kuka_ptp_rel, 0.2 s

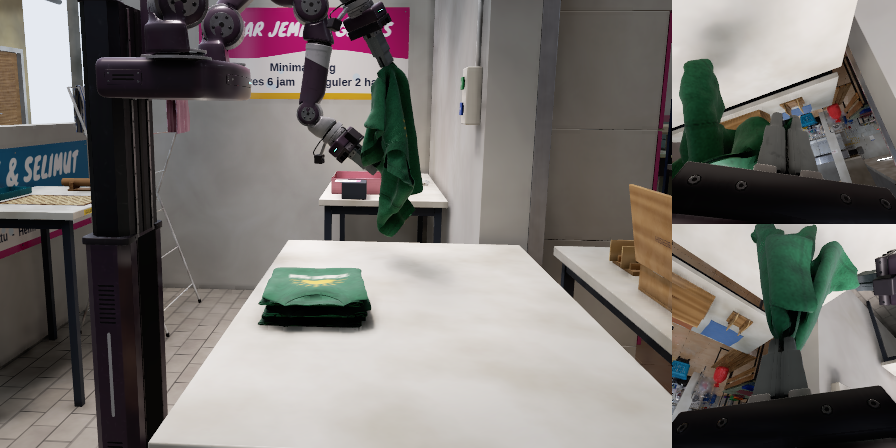R joints -30 15 16 106 -5 13 -17, 479 45 511, 46 24 -86, -73 65 -21, 3. L joints 8 31 76 80 -11 -59 -31, 456 211 243, 78 -5 -62, 36 85 39, 7. Torso joints 979. Base. Camera 472 -1478 400, -7 98 -18, 100 7 1

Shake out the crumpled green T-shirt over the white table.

R: PTP_REL {A1 0.60, A2 0.26, A3 0.44, A4 0.64, A5 3.62, A6 -1.58, A7 -2.77}
R: GRIP(0.0)
L: PTP_REL {A1 -0.57, A2 -5.07, A3 -0.64, A4 3.88, A5 6.20, A6 2.26, A7 -6.82}
L: GRIP(3.7)
